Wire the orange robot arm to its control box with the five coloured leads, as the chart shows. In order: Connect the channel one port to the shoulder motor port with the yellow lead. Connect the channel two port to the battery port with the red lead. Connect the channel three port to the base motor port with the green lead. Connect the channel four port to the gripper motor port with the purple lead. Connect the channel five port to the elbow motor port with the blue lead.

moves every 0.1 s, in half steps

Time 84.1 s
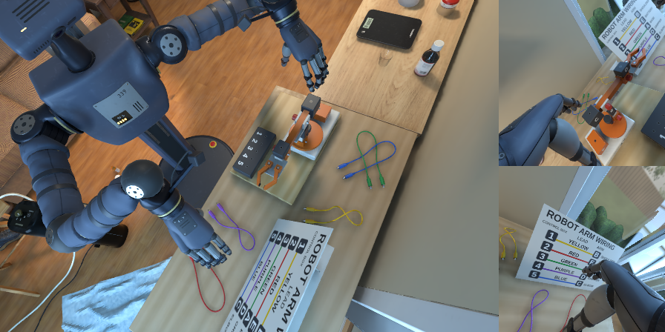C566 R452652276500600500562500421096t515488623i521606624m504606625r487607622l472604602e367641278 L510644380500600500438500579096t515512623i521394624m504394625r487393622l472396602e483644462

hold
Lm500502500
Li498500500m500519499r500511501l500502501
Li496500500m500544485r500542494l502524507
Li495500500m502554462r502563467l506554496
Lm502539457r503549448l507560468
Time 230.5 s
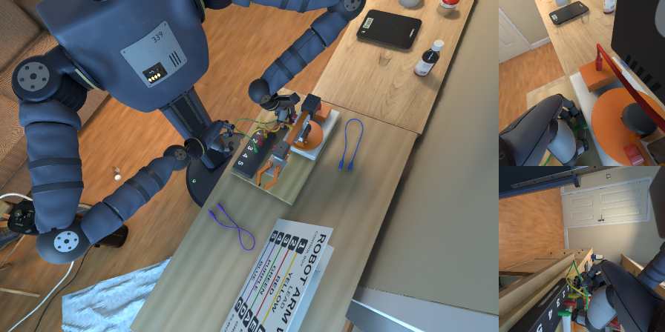C566 R457687358572570506505487599011t517529606i518565608m507544574r490540566l479539559e382623271 L502709378508590457453465419000t515464606i519445609m507455563r490457556l478458551e542621413

hold
hold
R500498484506502503500t500498500i500502500 L511500491t505487494i503514490
R494494467513506508500 L507500495t502495498i501505497
R486488444520508514500 L504500496t500501500i500499500
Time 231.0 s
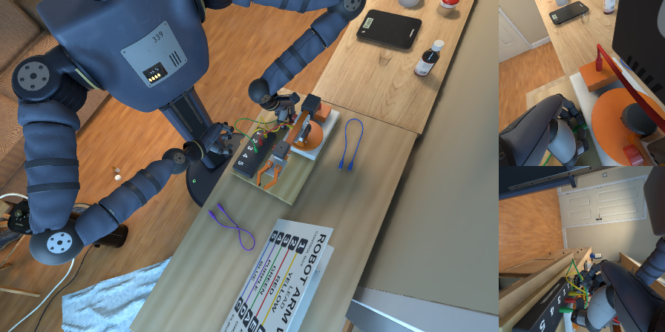C566 R456687354570571507508482598013t517527606i518567608m507544574r490540566l479539559e378621270 L502709378508589456453465419000t515465606i519445609m507455563r490457556l478458551e542621413

R479486423528510523500 L502502498t500502500i500498500
R473486404533514532500 Lt500504500i500497500
R470488392533516542500 L500500500500500500500t500505500i500496500
R470494390529516550500 L500494504t501510500i499489499m500501505r500502504l500502504
R472502392522516553500e517412496 L497486508t502506501m500502507l500501503
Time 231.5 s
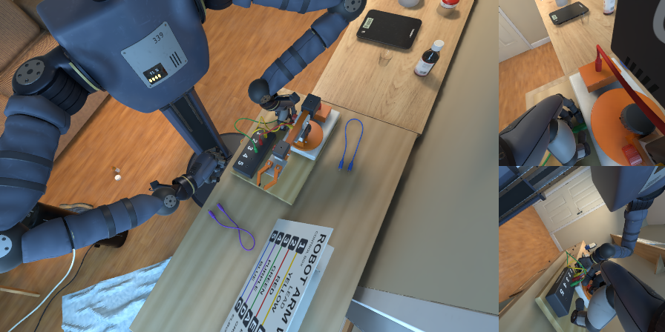C566 R447684329546586522530462587014t517527606i518567608m507544574r490540566l479539559e370599266 L502709378509589456452465419010t515472605i519438608m507456564r490457557l478459552e542621413

R475512401516516556500e522440501 L497472512t502502501i499494500m500501507r500502506l501502505
R476520409511518560500e534458502 L495460511502496502500i499499500m499500506l501500503
R478526415507522561500e534472502 L492446503505488507500r500500504l500500503
R483528422503524559500e530488501 L489432491509480511500r500500502l500500502
R484534430500524554500e530500501 L485424472514470520500m500500501r500500502
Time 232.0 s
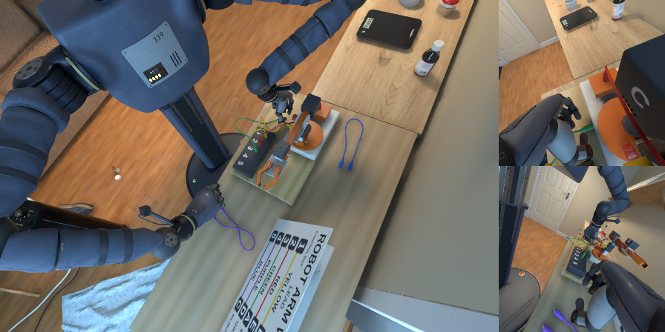C566 R439690305502596528563477574014t517527606i518567608m507544574r490540566l479539559e376589266 L500696379508591460461466414014t517474606i517432608m506457573r490459564l478460557e544615416

R487538440499522548500e528510501 L481418454517462526500r500500502l500500501
R489544454498518538500e524530499 L480414443517458530500l500500501
R493548469497512526500e514540500 L479412439514454534500e502470484
R496550485498506514500e508546501 L477414439510452537500e503464490
R496546498e502550500 L478416443506452539500l501501501
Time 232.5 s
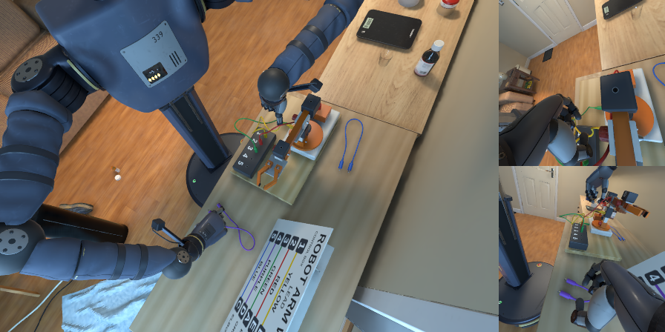C566 R435702294476593529576499564014t517527606i518567608m507544574r490540566l479539559e381598266 L494673366494596474507474404014t517473606i517432608m506457574r490459566l478460559e546605411

R500532500e494532501 L481414441502452538500
R500520500e494522501 L482416444500450538500
R500510500e496508502 L490418449494450538500
R500504502500502500500e500506500 L497422457490450535500
Re498500500 L514424469486450535500
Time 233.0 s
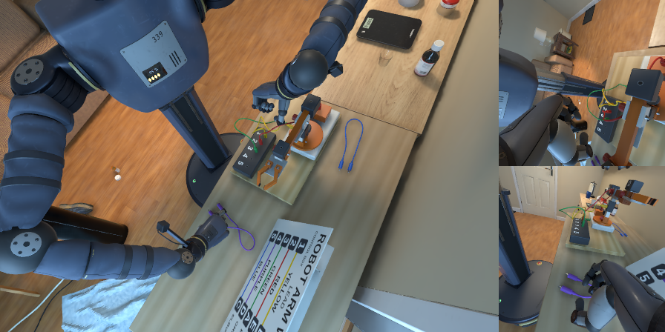C566 R435707294476593529577500564014t517527606i518567608m507544574r490540566l479539559e380603267 L490650351475590464556484419014t517474606i517432608m506457574r490459566l479461560e546599416

L529424477484450534500
L546424487480450530500
L555428494477450528500
L557430496475450525500
L557432498473452523500
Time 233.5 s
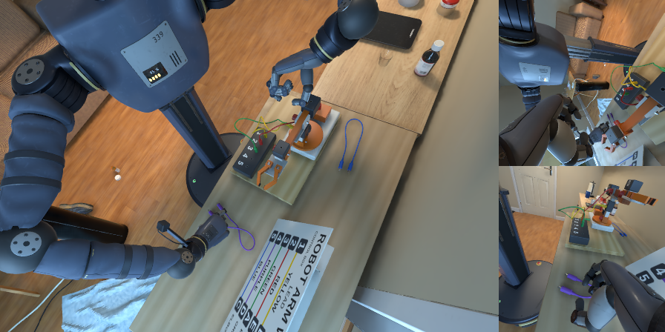C566 R435707294476593529577500564014t517527606i518567608m507544574r490540566l479539559e380604267 L501629347475573437590493457014t517474606i517432608m506457574r490459566l479461560e543597441

L551438498474456519500
L541448497478462516500
L529462497485472510500
L518476498489482505500
L508490499
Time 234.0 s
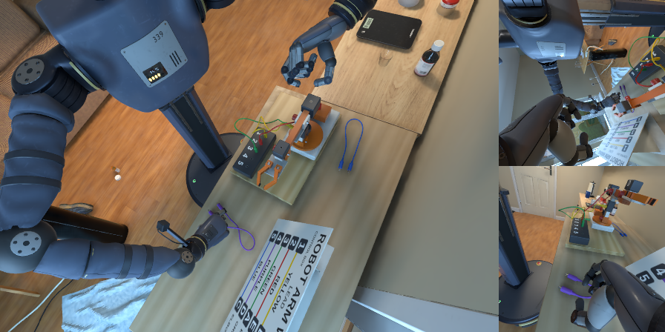C566 R435707294476593529577500564014t517527606i518567608m507544574r490540566l479539559e380603267 L512616346490558419599500487014t517474606i517432608m506457574r490459566l479461560e537596456

L502498500498498502500
hold
hold
R493508507e488512501
R484518516e478520501
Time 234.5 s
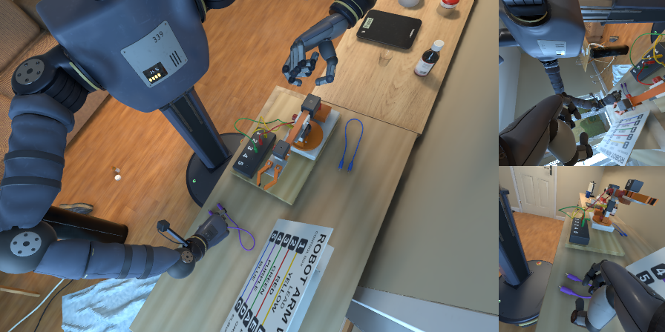C566 R435708294476593529577500564014t517527606i518567608m507544574r490540566l479539559e379604267 L512616346490557419599500488014t517474606i517432608m506457574r490459566l479461560e537596456

R477528524500498500500e480526502
R477532526e477530503
R484528516498500500500e481530504
R491522505e485524504
R494516499e492518503
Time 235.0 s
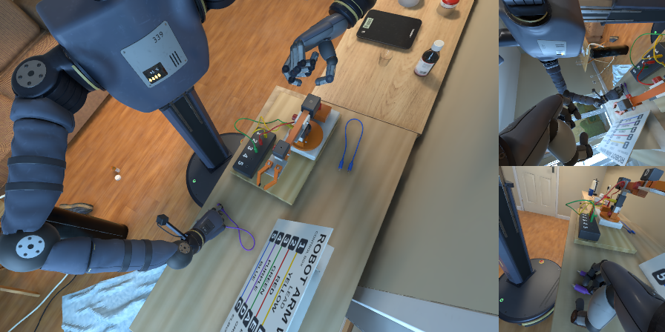C566 R430715299476593528577500564014t517527606i518567608m507544574r490540566l479539559e374612268 L512616346490557419599500488014t517474606i517432608m506457574r490459566l479461560e537596456

R493510495e490516503
R495506493e488512503
R494504495e494510501
Re494506501
hold
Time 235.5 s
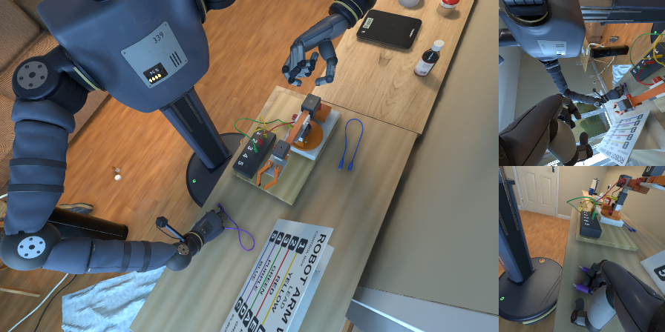C566 R429717298476593528577500564014t517527606i518567608m507544574r490540566l479539559e372615268 L512616345490558419599500488014t517474606i517432608m506457574r490459566l479461560e537596456

R500500500
hold
hold
Rt500504500i500496500
Rt500505500i500495500
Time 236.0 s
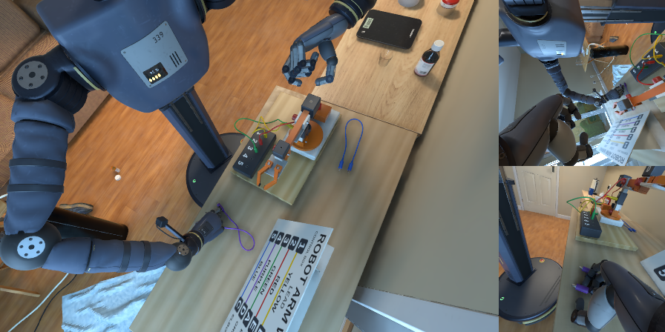C566 R429717298476593528577500564011t517529606i518565608m507544574r490540566l479539559e371615268 L512616346490557419599500488014t517474606i517432608m506457574r490459566l479461560e537596456

Ri500495500
Ri501495500
Rt500501500i501495500
Rt500502500i501495500
Rt500503500i500495500
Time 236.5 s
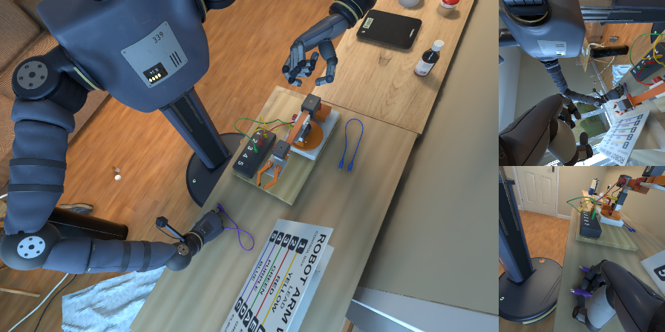C566 R429717298476593528577500564003t517533606i519558608m507544574r490540566l479539559e371615268 L512616346490557419599500488014t517474606i517432608m506457574r490459566l479461560e537596456

Rt500503500i500495500
Rt500499500i500499500
R500502500t501502498i501497497r500500499l500500499
Rt501506497i501495496m500500497r500500497l500500497
Rt501508496i501493496
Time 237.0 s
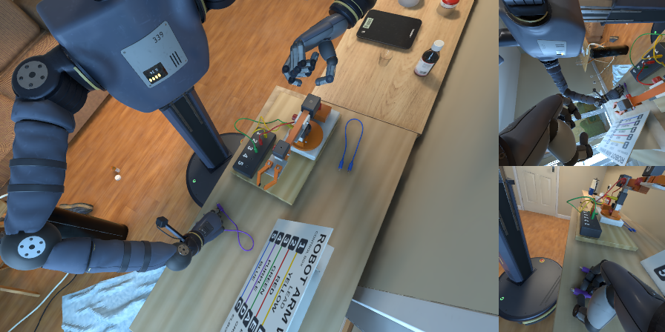C566 R429717298476593528577500564001t518534606i519556607m507544572r490540564l479539557e372615268 L512616346490557419599500488014t517474606i517432608m506457574r490459566l479461560e537596456

Ri501494497m500500497r500500497l501500497
Rt500508497i502493497m500500497r500500497
R500502500m500500497r500500497l501501498
Rm500500497r500500497l500500498
Rm500500497r500500497l500500498
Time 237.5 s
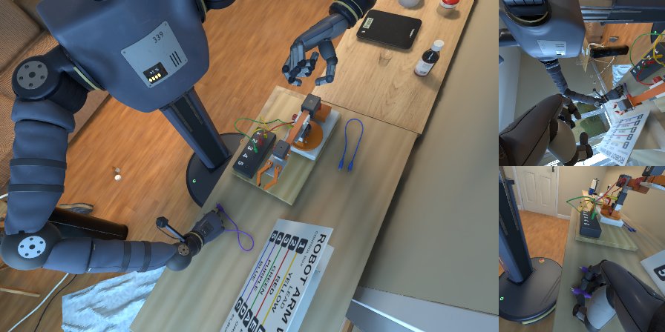C566 R429717298476593528577500564000t519534606i520555608m507544567r490540559l479540554e372615268 L512616346490557419599500488014t517474606i517432608m506457574r490459566l479461560e537596456

hold
Rt500508496m500500497r500501498l500501498
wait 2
R498496502t500512493i500489494m500501499r499502499l500501499 L487500494
R498488502t501515491i501486492e492498499 L469500486
R500478500i499486491e482496500 L446500476498502500500
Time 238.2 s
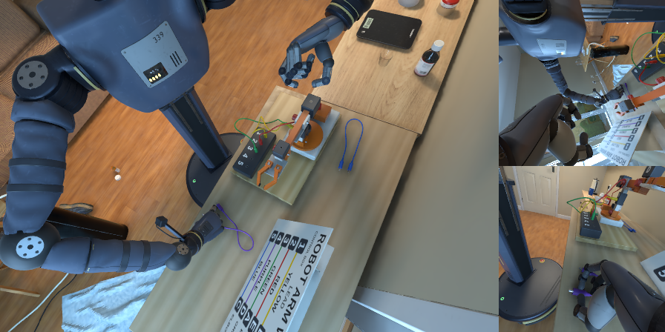C566 R429716298476593528576500564000t517535606i523555608m507545563r490542556l478541551e371615268 L509616344490558419599500488014t517474606i517432608m506457574r490459566l479461560e537597455

R500468498t502512493i497489493m500500499r500501499 L427500467496502500500
R498456498502500496500t502507496i499492495 L406500459496502502500
R494444495505500493500 L395500454494502501500e528496433
R493432495505498489500t502507497i498492495 L389500451494504501500e529492419
R491422493508498483500e474480499 L387500453494504501500e525484404
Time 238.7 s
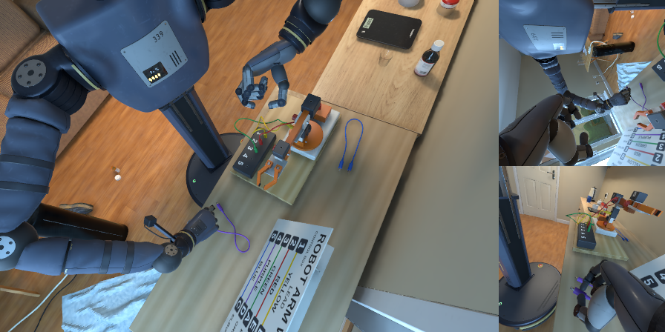C566 R428702297481593530576495565001t517534606i518556609m507545562r490543556l478541551e362608268 L484616333488554417599500486014t517474606i517432608m506457574r490459566l479461560e543596439

R489410491508498479500e430474510 L387500453494502501500
R485400490507496475500t501510495i502490494e420476517 L389498451494502501500
R483398490507496471500t501512494i502489493 L393498453494502501500
R483400490508496469500t502514493i503488492 L398500458494502499500e488444378
R481398488506494464500t502515491i502486490 L404508461496504500500e480484375
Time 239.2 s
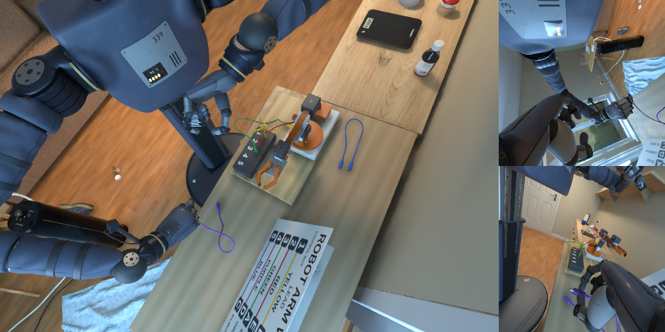C566 R425676295504593536570472566000t518535607i521555609m507545562r490543556l478541551e342601273 L454616320486550415599500484014t517474606i517432608m506457574r490459566l479461560e545584407

R479396488505492460500t502516490i501485489 L412518464496504502500e481536383
R480392486501492456500 L423536465494502501500e478576395
R478386483497492453500e463490522 L437558471494500501500e474602414
R476382485491490453500e441490542 L450584476494502501500e470620442
R474384485483490452500 L466606482494502501500
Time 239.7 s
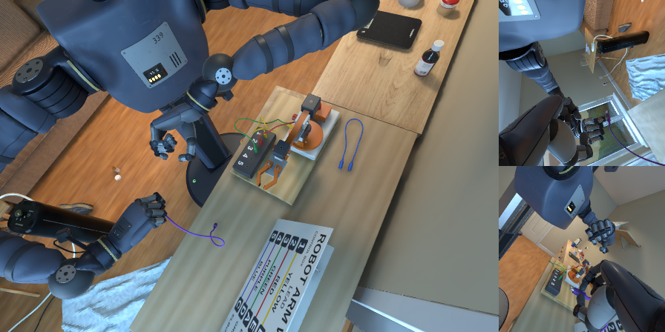C566 R421645291538586535547449572001t518534607i519555609m507545562r490543556l478541551e324597284 L434629312483546413598500480014t517474606i517432608m506457574r490459566l479461560e538604382

R473386487477488455500 L475608489494502501500
R478386485473488459500 L479598494494502501500
R478392485466488460500 L485578494e472592517
R478398485462486463500 L490554497498500500500e478564516
R477406487461488467500 L494530497e489532509
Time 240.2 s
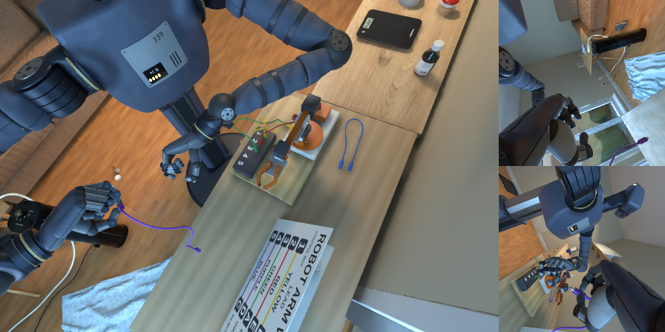C566 R415615286567573517519461590001t518534607i519555609m507545562r490543556l478541551e314595293 L429652310481543412598500479014t517474606i517432608m506457574r490459566l479461560e531631384

R481416488463490472500 Le496510502
R483428490466490478500 L500502500
R487438490470492482500t502513493i502489493
R491450491473494487500t502508495i501493495l500501500
R491460495475496491500i502493496
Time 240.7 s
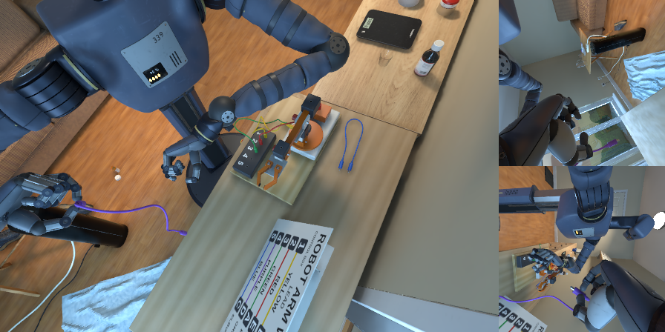C566 R411595283579561502506489599001t518534607i519555609m507545562r490543556l478542551e312595295 L428653309481542411598500479014t517474606i517432608m506457574r490459566l479461560e530632384

R492470497481496494500t501509495
R494478497487496494500
R498488498
hold
hold
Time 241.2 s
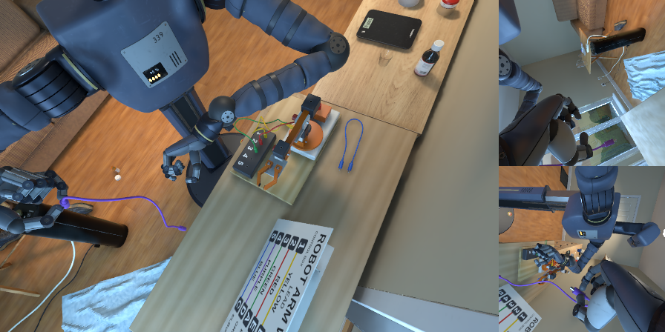C566 R409590282581558497503500600001t518534607i520555609m507545562r490543556l478542551e313594294 L428653309481543411598500479014t517474606i517432608m506457574r490459566l479461560e530632384

R500498500498500500500
hold
hold
hold
hold
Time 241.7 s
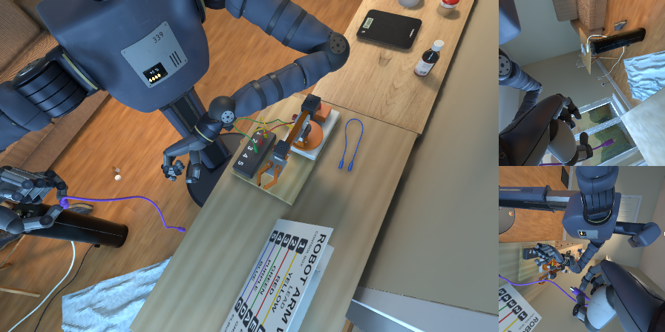C566 R409590282582558497503500600001t518534607i520555609m507545562r490543556l478542551e313594294 L428653309481543411598500479014t517474606i517432608m506457574r490459566l479461560e530632384

hold
hold
hold
hold
hold
